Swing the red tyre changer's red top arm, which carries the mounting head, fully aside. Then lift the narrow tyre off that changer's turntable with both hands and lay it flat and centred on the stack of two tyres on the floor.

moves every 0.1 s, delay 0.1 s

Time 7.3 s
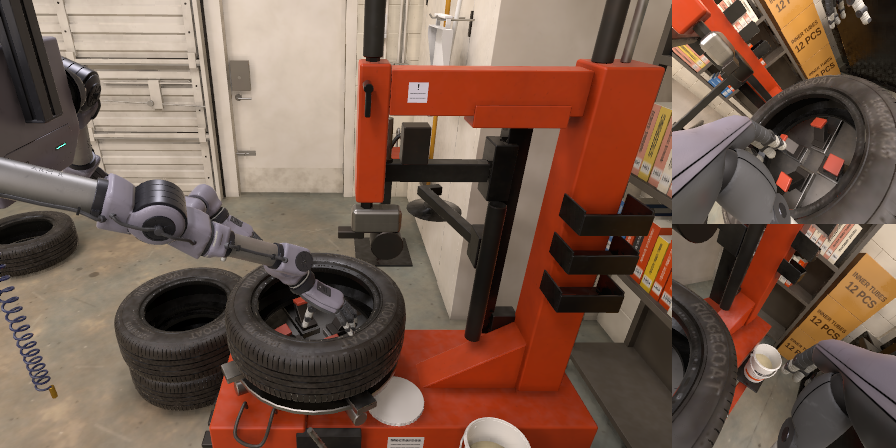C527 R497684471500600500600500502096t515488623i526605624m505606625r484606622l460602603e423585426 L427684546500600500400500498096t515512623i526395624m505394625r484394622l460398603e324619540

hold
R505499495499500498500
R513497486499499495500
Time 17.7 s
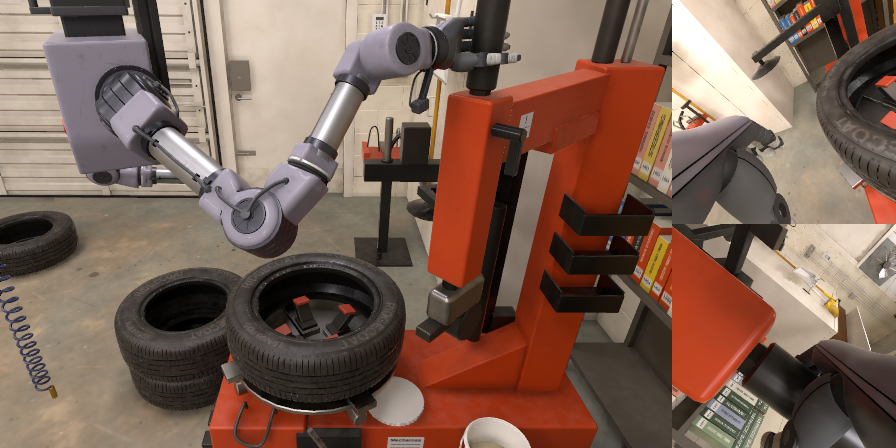C527 R574521448600499495505501600047t515516624i523578625m505577625r486578622l466577608e475577401 L413684620500600500410500456096t515512623i526395624m505394625r484394622l460398603e322619571

R544500461501512500500t500494500i501506500m500506500r500506500l501497502
R545500464501512500500t500491500i501509500m500509500r499509500l499506502
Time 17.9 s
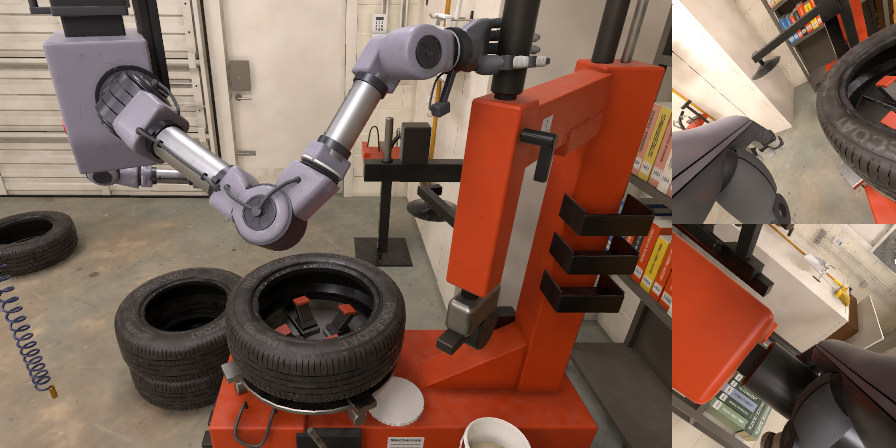C527 R583521439599500487513501599048t515515624i523578625m505578625r486579622l466576609e478576406 L413684620500600500410500456096t515512623i526395624m505394625r484394622l460398603e322619571

R541500469502510500500t500489500i501510500m500510500r499510500l498510500
R537500473502509501500t500490500i501510500m500510500r499510500l498510499
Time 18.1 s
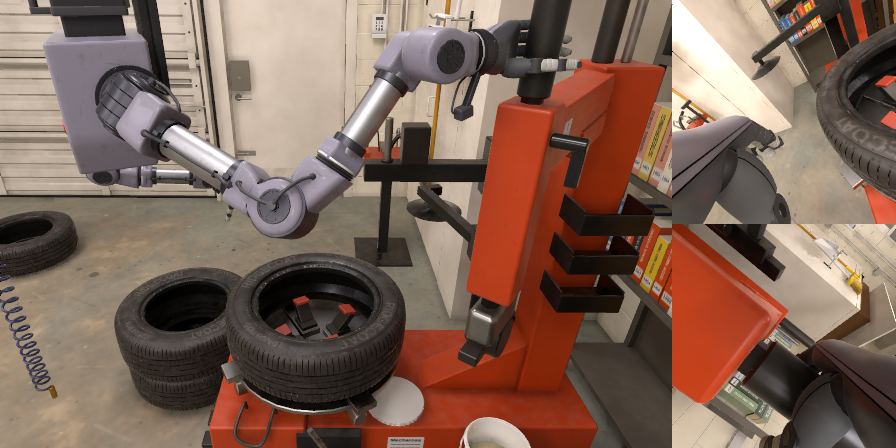C527 R592521432598499479521501598058t515511624i524583625m505583625r486584622l465580610e483575413 L413684620500600500410500456096t515512623i526395624m505394625r484394622l460398603e322619571

R533500477501507501500l499506498
R529500481501506500500
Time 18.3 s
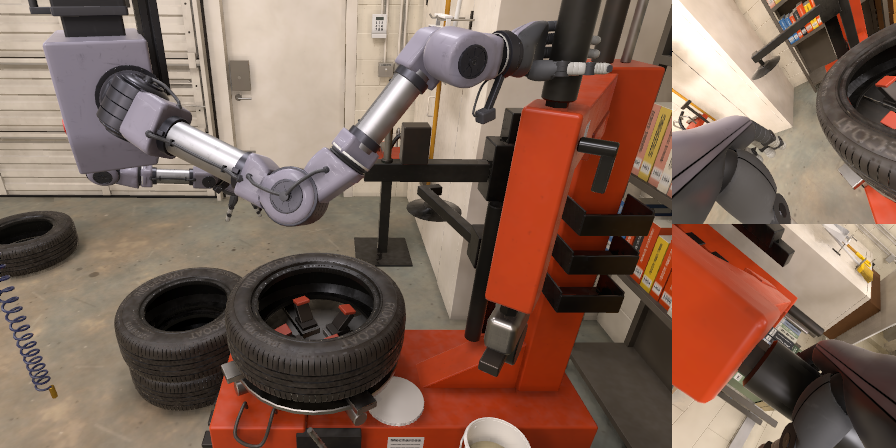C527 R600522426596500473527500596071t515504624i524590625m505590625r485590622l463589609e487572419 L413684620500600500410500456096t515512623i526395624m505394625r484394622l460398603e322619571

R525500483501506500500l500499500
R521500485501505501500l500501499
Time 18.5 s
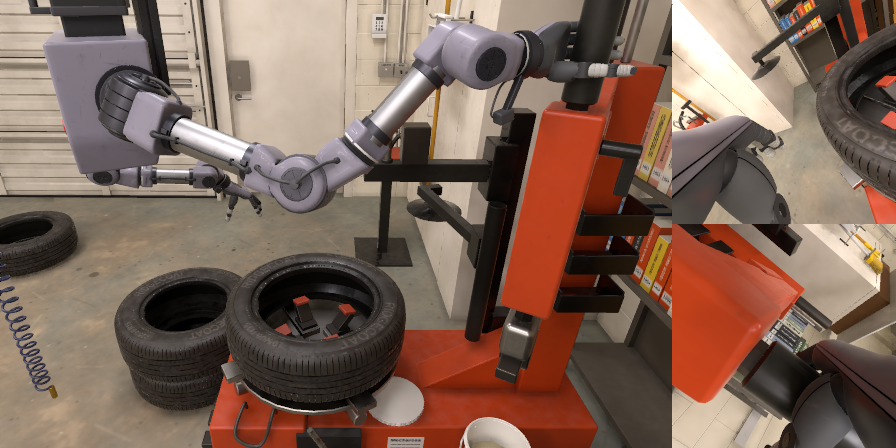C527 R606521423595499469531500595077t515501624i525593625m505593625r485593622l463591608e490568423 L413684620500600500410500456096t515512623i526395624m505394625r484394622l460398603e322619571

R513500490
Rl500502499
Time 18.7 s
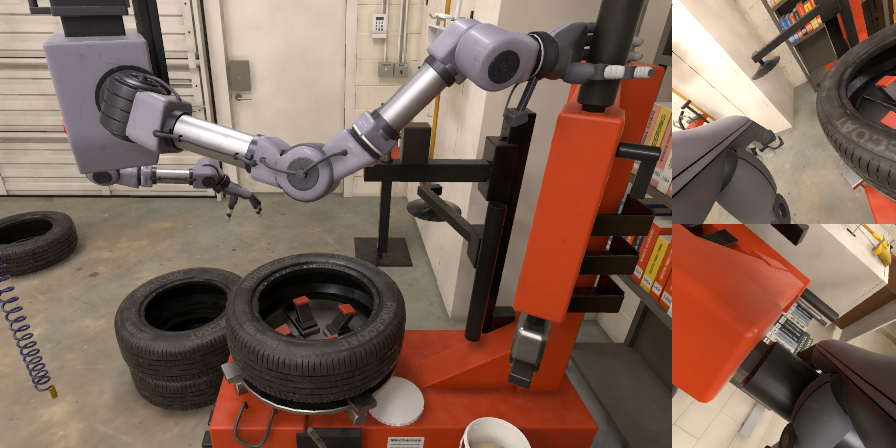C527 R610522421594500466534501594078t515500624i525593625m505593625r485594622l463591608e492564427 L413684620500600500410500456096t515512623i526395624m505394625r484394622l460398603e322619571

hold
R501500495501500500500l500502499
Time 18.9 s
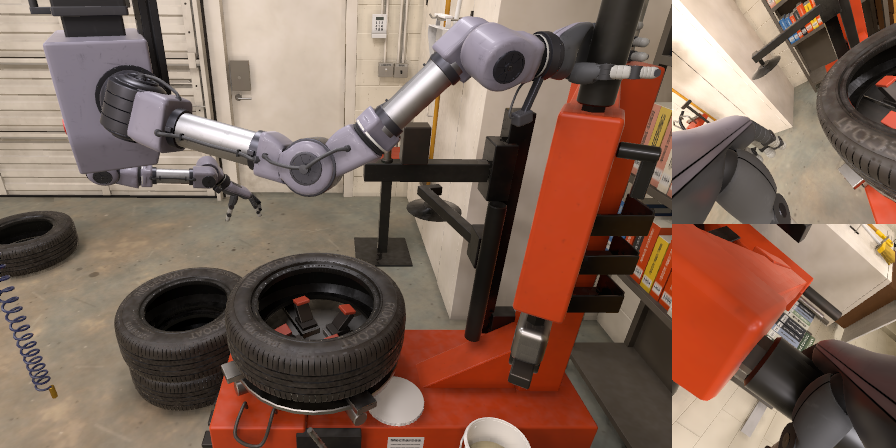C527 R611522420594500465535501594078t515500624i525593625m505593625r485594622l463591608e492563428 L413684620500600500410500456096t515512623i526395624m505394625r484394622l460398603e322619571

hold
hold
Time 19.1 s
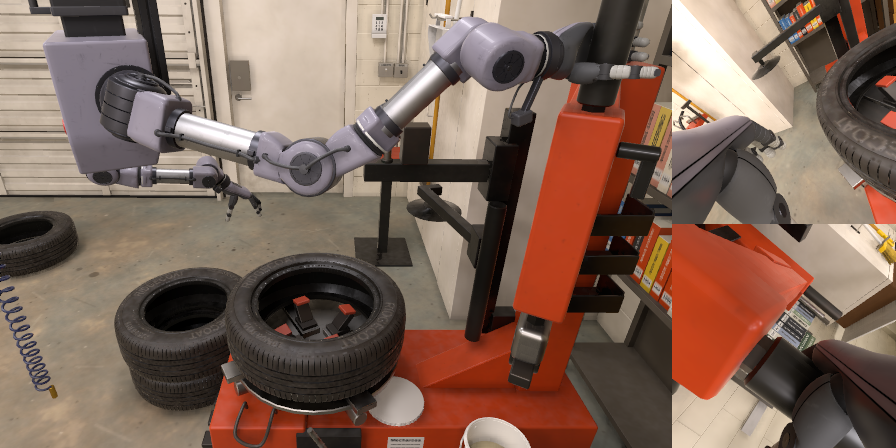C527 R611522420593499464536501593078t515500624i525593625m505593625r485594622l462592608e492563428 L413684620500600500410500456096t515512623i526395624m505394625r484394622l460398603e322619571

R490500499t500499500m500501500l500502499
R478500504t500496500i500504500m500505500r500504500l499503498
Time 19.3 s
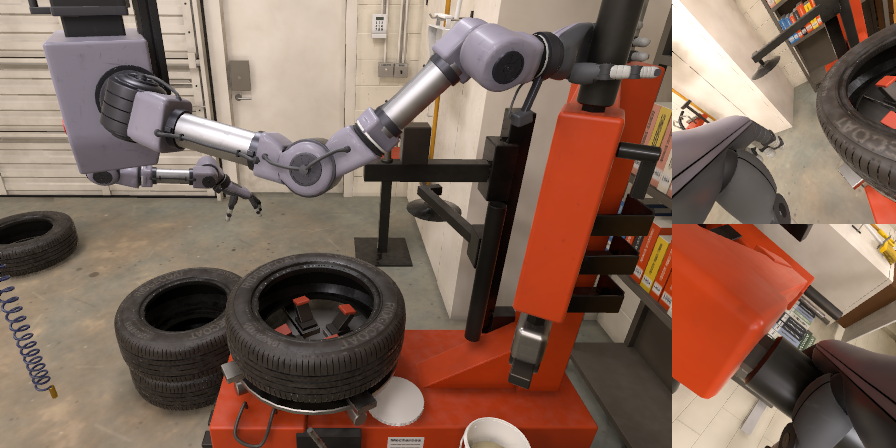C527 R611522420593499464536501593078t515500624i525593625m505593625r485594622l462592608e492564428 L413684620500600500410500456096t515512623i526395624m505394625r484394622l460398603e322619571

R464500511t500492500i501508500m500508500r499507500l499507497
R456501517t500490499m500510500r499510500
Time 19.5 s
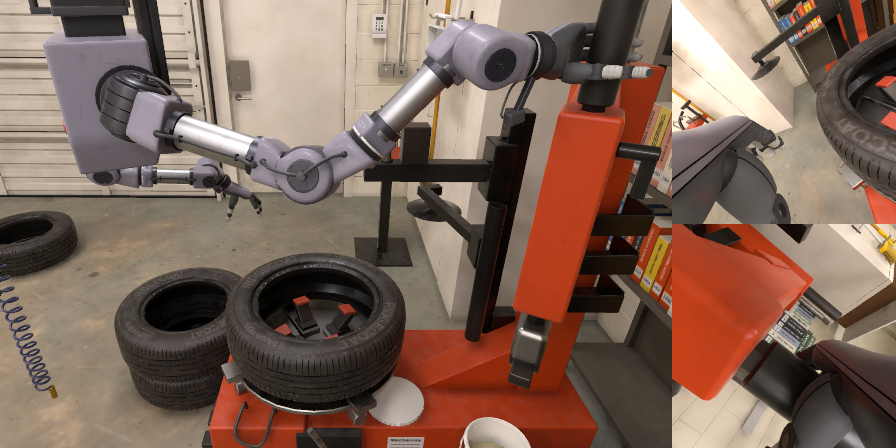C527 R607522420593499464536501593080t515499624i525594625m505595625r485595622l462592608e490568425 L413684620500600500410500456096t515512623i526395624m505394625r484394622l460398603e322619571

R450503521501499501500t500492499i500505500m500509500r499509500l498510495
R450507523501499502500i500504499m500505500l499505497
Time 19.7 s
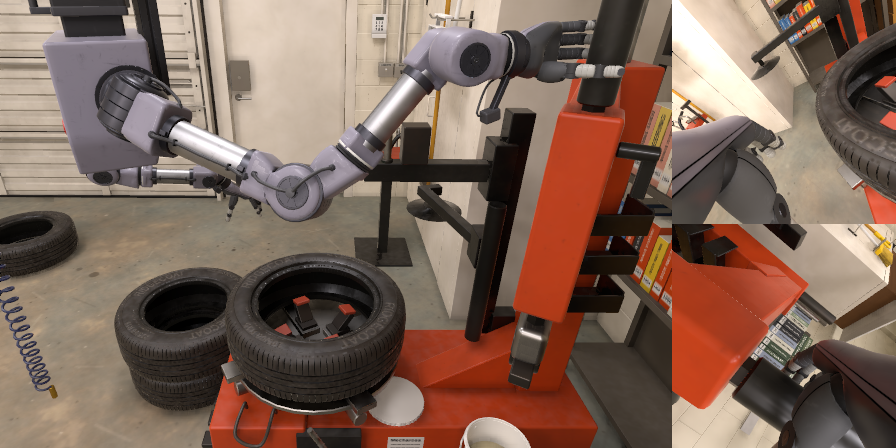C527 R598522423593500464536501593093t515492624i525601625m505601625r484601622l461597606e486574419 L413684620500600500410500456096t515512623i526395624m505394625r484394622l460398603e322619571

R452516524500498504500i500504499
R457526525499497507500
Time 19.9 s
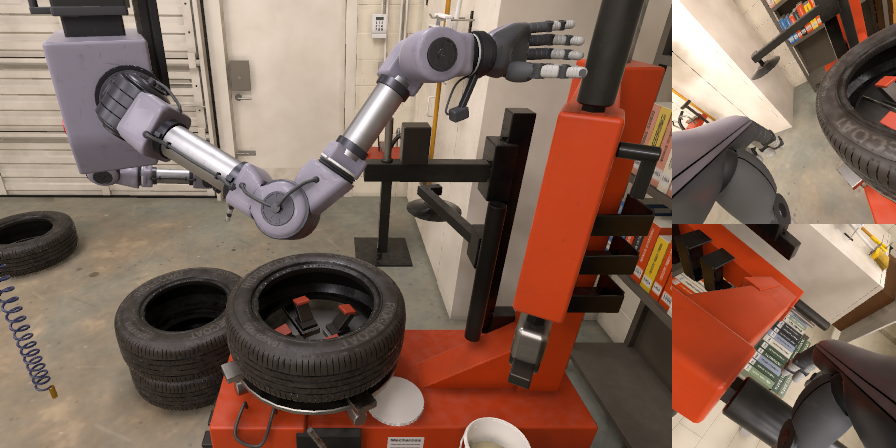C527 R588523428593501464536501593096t515488623i526603625m505606625r484606622l460602603e481579412 L413684620500600500410500456096t515512623i526395624m505394625r484394622l460398603e322619571

R465536524499496511500i500501500l500500501
R472543523499496513500
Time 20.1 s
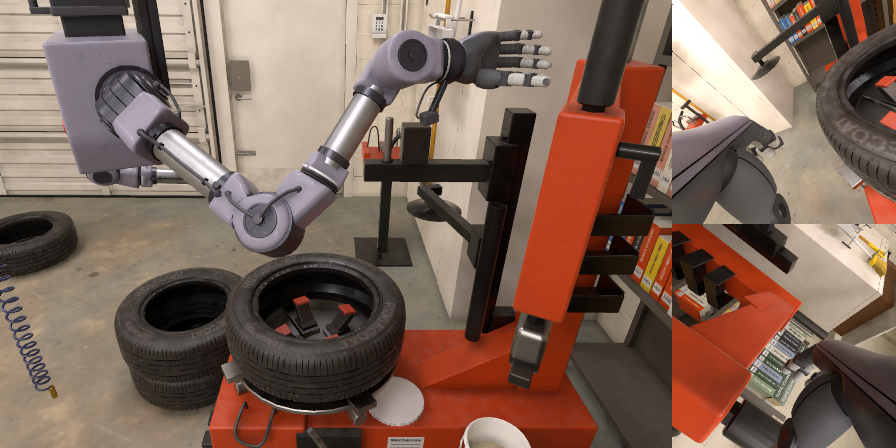C527 R579528432594505466534503594096t515488623i526606624m505606625r484607622l460602603e475581405 L413684620500600500410500456096t515512623i526395624m505394625r484394622l460398603e322619571

R475547523498496514500
R476548522498496514500
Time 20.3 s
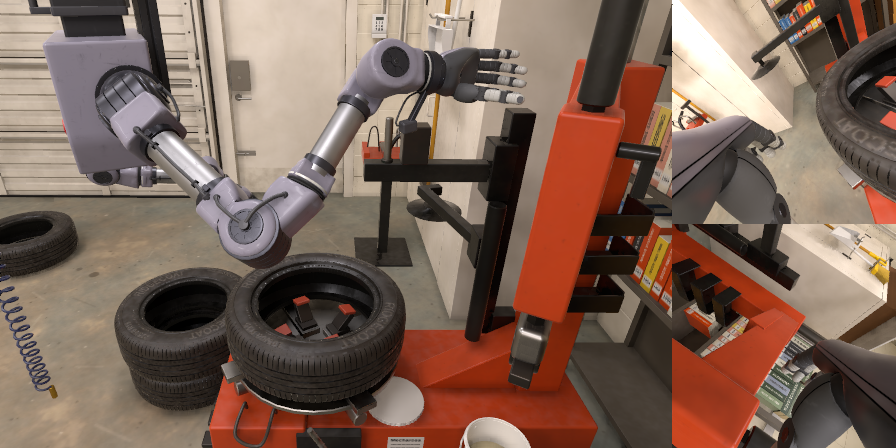C527 R573537437594512468532507595096t515488623i526606624m505606625r484607622l460602603e471582400 L413684620500600500410500456096t515512623i526395624m505394625r484394622l460398603e322619571

R477547522498496514500l500502499
R478547521498496514500
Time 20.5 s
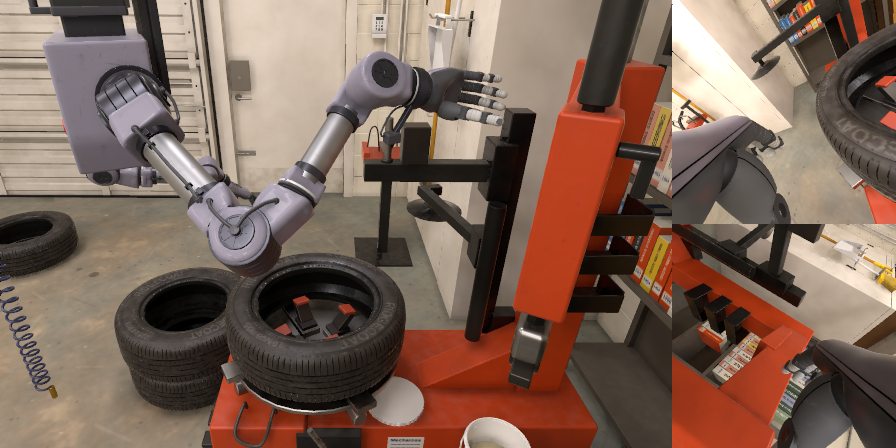C527 R568547442593520470528512595096t515488623i526606624m505606625r484607622l461600604e467584397 L413684620500600500410500456096t515512623i526395624m505394625r484394622l460398603e322619571

R478546521499496514500 L504500498500503501500
R477547521499496515500 L507501495500507501500
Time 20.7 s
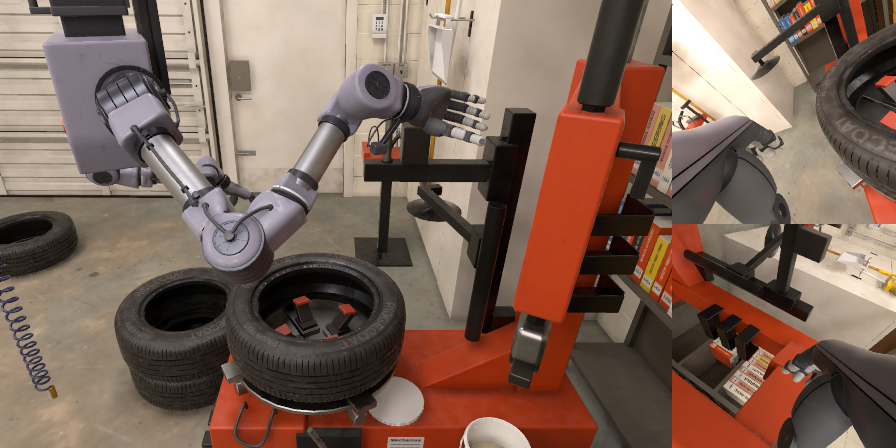C527 R563557446592529472525516596096t515488623i526605624m505606625r484607622l460602603e465586397 L413684620500600500410500456096t515512623i526395624m505394625r484394622l460398603e322619571

R478546521498496514500 L511502491500511502500
R478547521498496514500 L513503490500514502500
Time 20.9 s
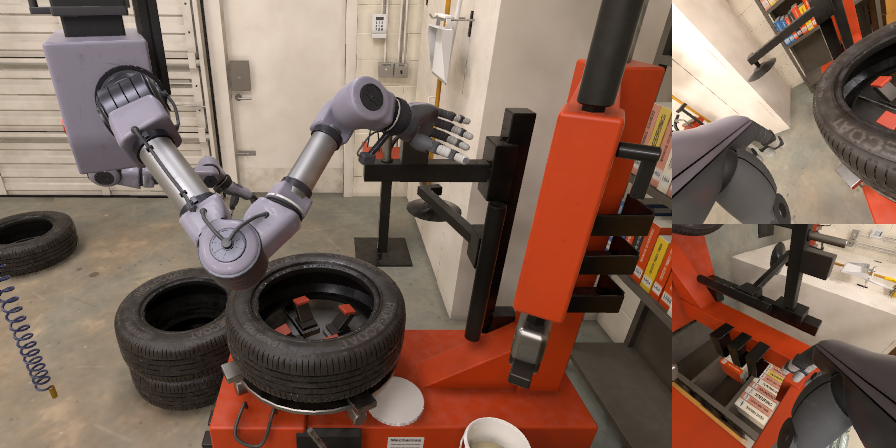C527 R558567450589537474520519596096t515488623i526605624m505606625r484607622l460602603e463590398 L415684619499600500408499460096t515512623i526395624m505394625r484394622l460398603e323620571

R478547521498497514500 L516502489500516502500
R478546521499497514500 L517502488500517503500
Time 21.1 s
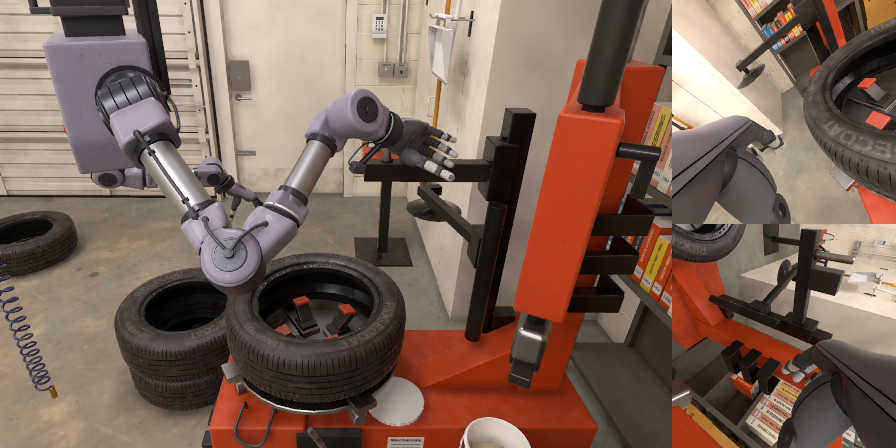C527 R553577455586545475516523596096t515488623i526605624m505606625r484607622l460602603e461596402 L417685617498600501405498470096t515512623i526395624m505394625r484394622l460398603e326622570

R478547522499497514500 L518502488501517503500
R479545520498496513500 L518503487500517503500
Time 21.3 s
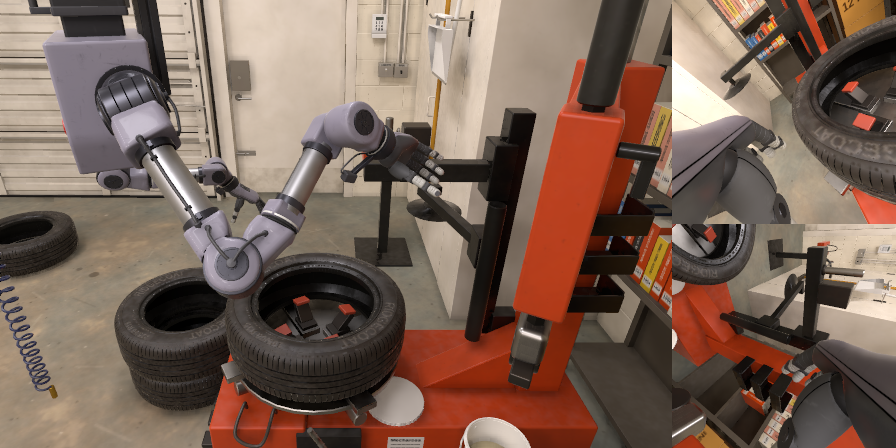C527 R548587459581553477511525596096t515488623i526605624m505606625r484607622l460602603e459603408 L420686615495600501402496481096t515512623i526395624m505394625r484394622l460398603e330624570

R479546521498496514500 L517503487500517503500
R479546521498497514500 L517503488500517503500
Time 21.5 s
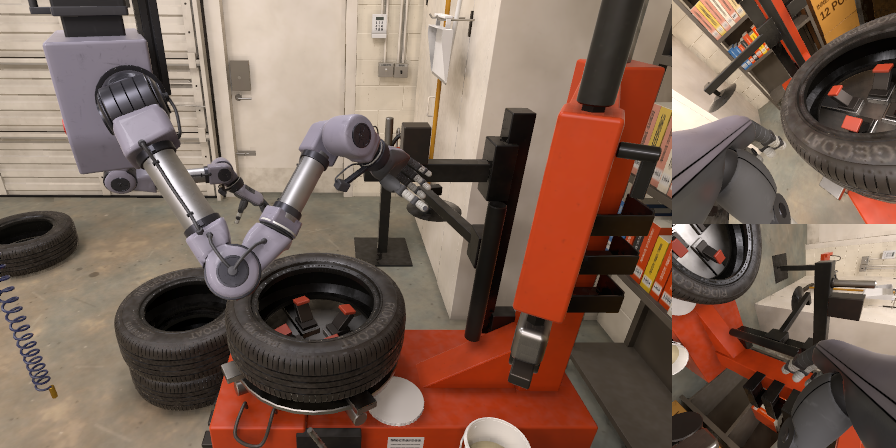C527 R544597463577560478506528596096t515488623i526605624m505606625r484607622l460602603e457609415 L424686612494600503400494494096t515512623i526395624m505394625r484394622l460398603e335626569

R479546521498497514500 L517503488500517503500
R479547521498497514500 L517503488500517503500
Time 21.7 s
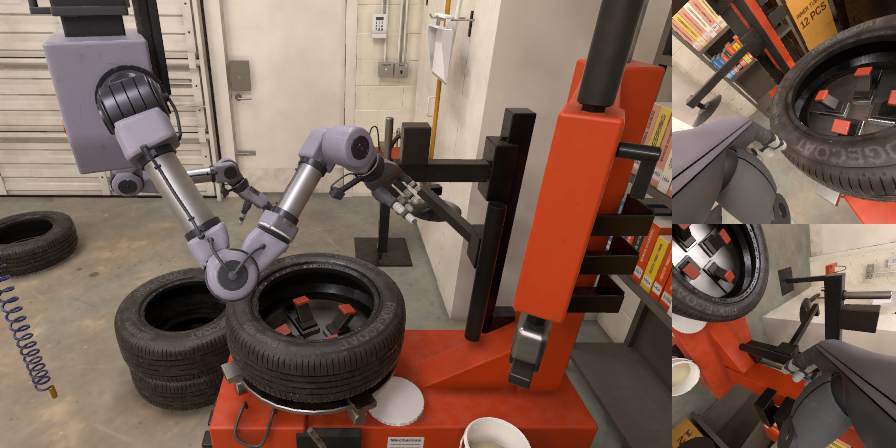C527 R539607467571567479501530596096t515488623i526605624m505606625r484607622l460602603e454615423 L428687609492600504401492506096t515512623i526395624m505394625r484394622l460398603e340627568

R479547521498497514500 L518502487500517503500
R479547521498497513500 L517503487500517503500
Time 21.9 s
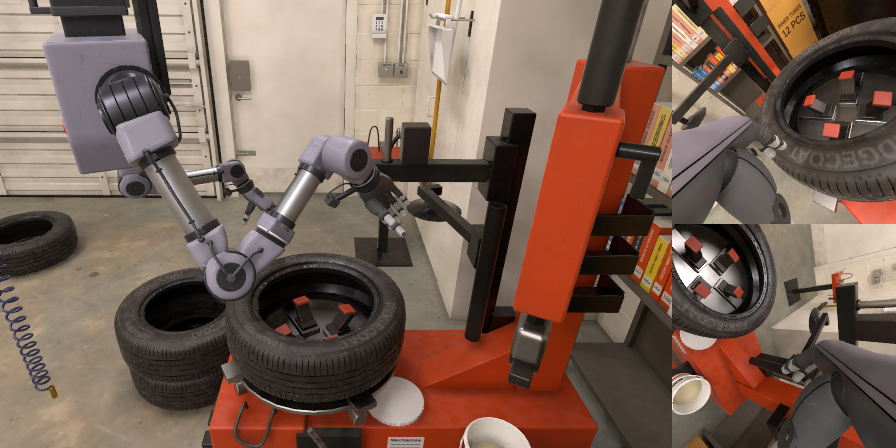C527 R534617472565573479496531595096t515488623i526605624m505606625r484607622l460602603e450620431 L431687607490599505402489518096t515512623i526395624m505394625r484394622l460398603e346629568

R479547522499497513500 L517503487501517503500
R478547522499496514500 L517503487501517504500
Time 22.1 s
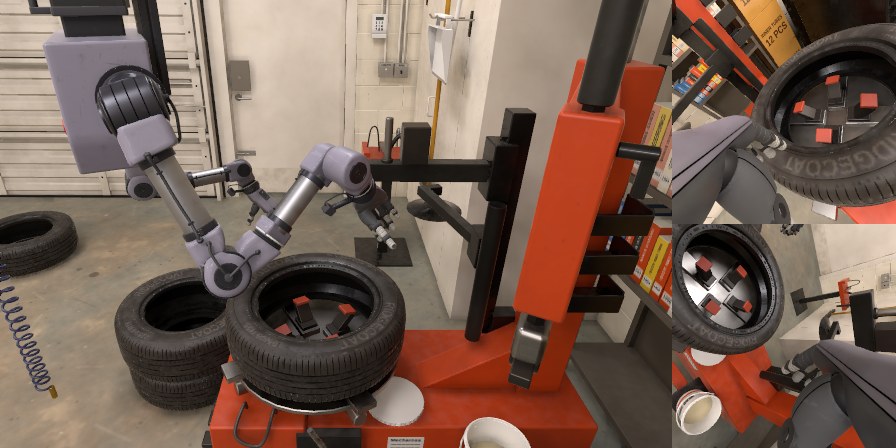C527 R530627476558579479491532594096t515488623i526605624m505606625r484607622l460602603e445624439 L435688605489599507406487530096t515512623i526395624m505394625r484394622l460398603e352630567

R479546521498496514500 L517503487500517504500
R479547521498497513500 L518503487500517503500
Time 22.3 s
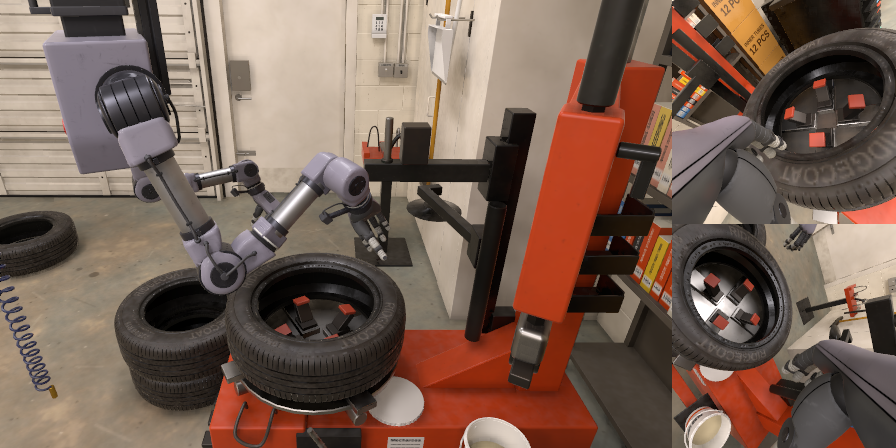C527 R525637480551584480485532594096t515488623i526605624m505606625r484607622l460602603e441626445 L438689602487599509410484542096t515512623i526395624m505394625r484394622l460398603e359631565

R479548522498497513500 L517503487500517503500
R478548521498497514500 L517503487500517503500
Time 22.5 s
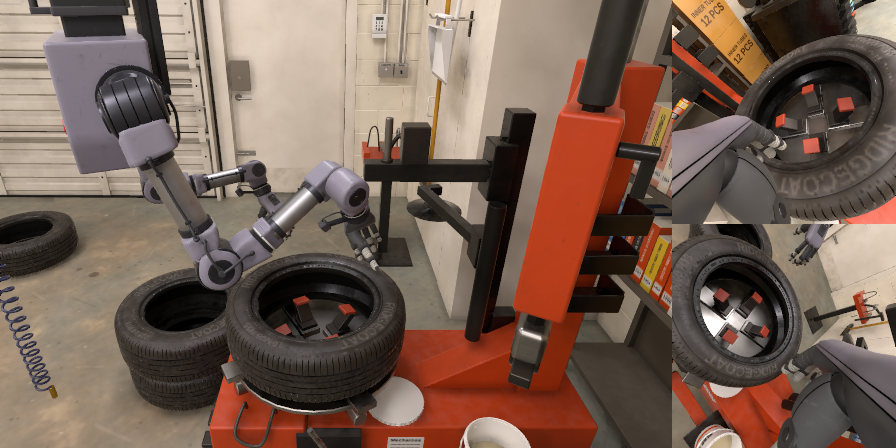C527 R520647485543588479480532593096t515488623i526605624m505606625r484607622l460602603e438628451 L442689600486598511417483552096t515512623i526395624m505394625r484394622l460398603e365631564

R479546521498496513500 L517502487500517503500
R479547521498496513500 L517502487501518503500
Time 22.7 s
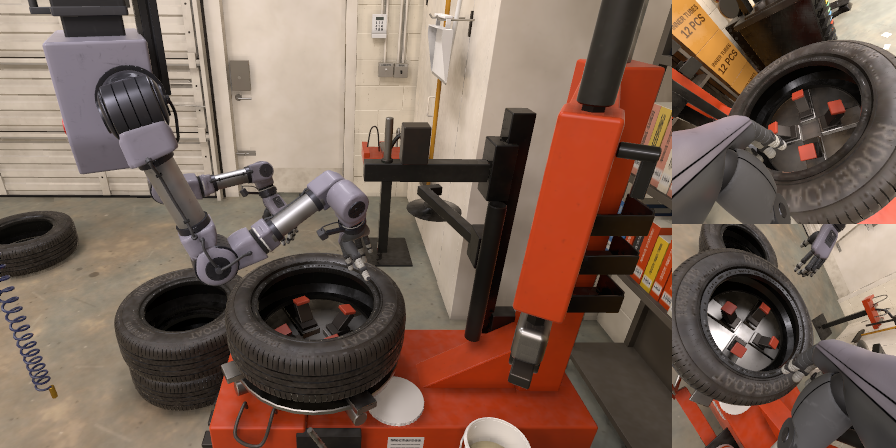C527 R515657489535591479475531592096t515488623i526605624m505606625r484607622l460602603e435628457 L445690597485598512424481562096t515512623i526395624m505394625r484394622l460398603e371631562

R479548522499497513500 L517503486501518503500
R481545521499497513500 L517503487500517503500
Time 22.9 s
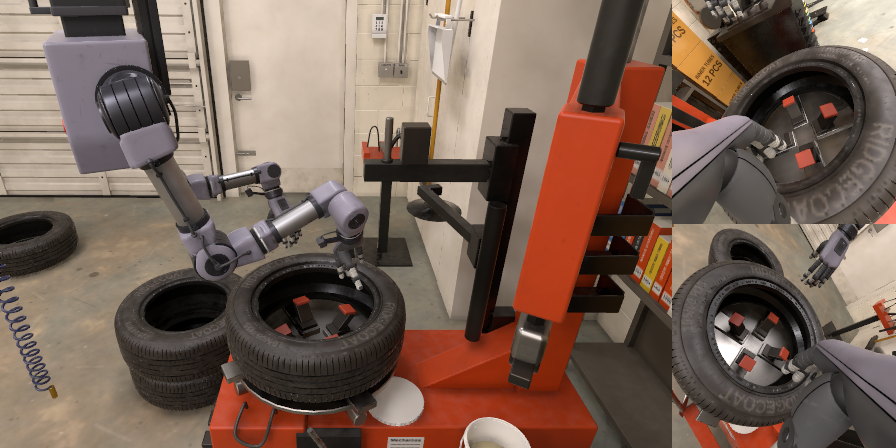C527 R510668493526594478469530590096t515488623i526605624m505606625r484607622l460602603e433628462 L449691594485598515433479572096t515512623i526395624m505394625r484394622l460398603e378630561

R481544520498497513500 L516502489500515503500
R482539518499497511500 L513501491501513503500
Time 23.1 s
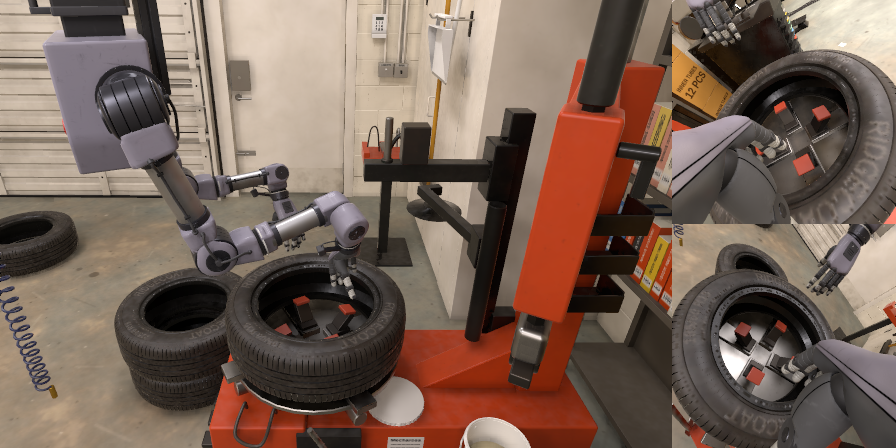C527 R506677498518596477464528589096t515488623i526605624m505606625r484607622l460602603e433628465 L453691592485597517443478579096t515512623i526395624m505394625r484394622l460398603e384628560

R485531514499498508500 L510501492500510502500
R489524510499498506500 L508502493500508501500
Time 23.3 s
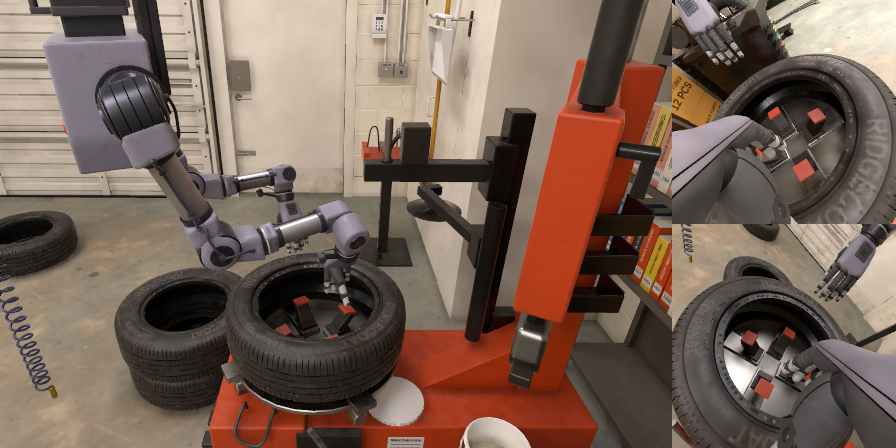C527 R502686501510597476460526588096t515488623i526605624m505606625r484607622l460602603e434627469 L455692590484597519452476584096t515512623i526395624m505394625r484394622l460398603e389627559

R495512506500499503500
L502500499
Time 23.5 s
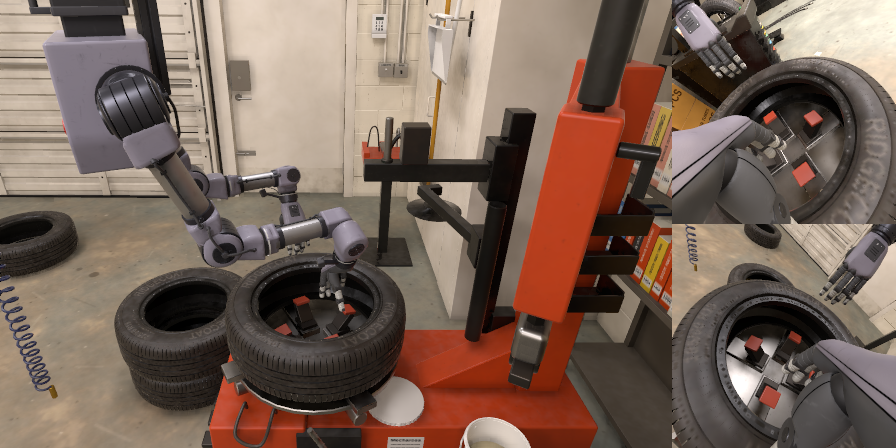C527 R499691504506597475458525587096t515488623i526605624m505606625r484607622l460602603e435626471 L457692589485597520457476587096t515512623i526395624m505394625r484394622l460398603e392626558

R499500500 L500500500500500500500
hold
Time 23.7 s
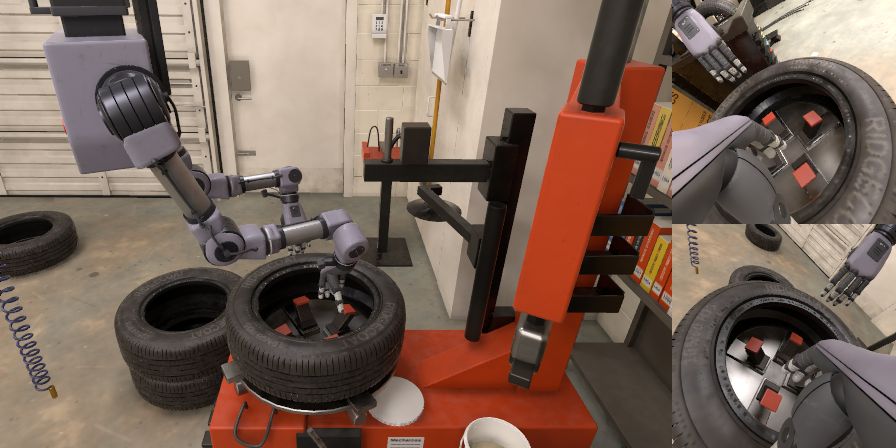C527 R498692504505597475457524587096t515488623i526605624m505606625r484607622l460602603e435626471 L458692588485597520458476587096t515512623i526395624m505394625r484394622l460398603e393626558

hold
Rt518509502i501507497m500504500
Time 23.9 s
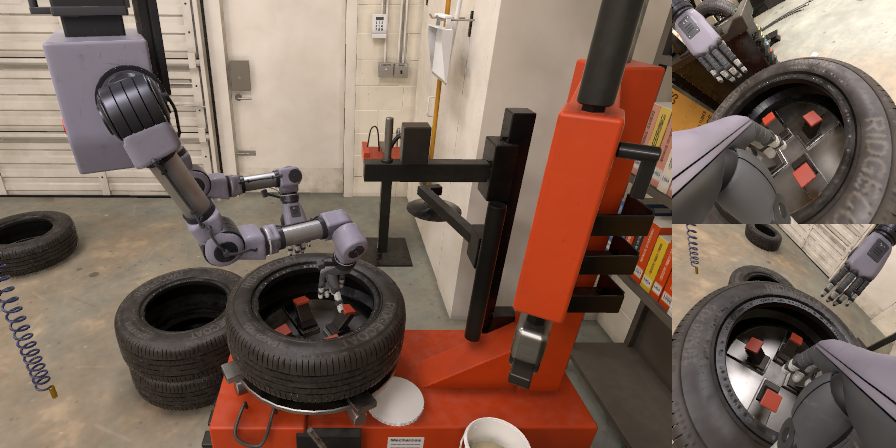C527 R498692504505597475457524587096t515488623i526605624m505606625r484607622l460602603e435626471 L458692588485597520458475588096t515512623i526395624m505394625r484394622l460398603e393626558

Rt548538497i502520490m500513498r499507497l500502499
Rt559569479i503529482m500533489r498516493l499504497
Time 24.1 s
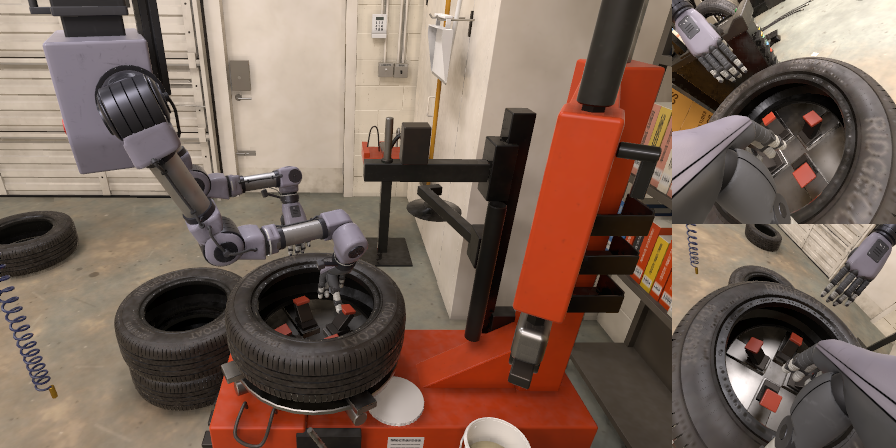C527 R498692504505597476457524587096t526493625i526609623m505609625r484607622l460602603e435626471 L458692588485597520458476588096t515512623i526395624m505394625r484394622l460398603e393626558

Rt536587459i504530476m500533485r497526487l497512491
Rt494580455m500529481r497530479l496517485
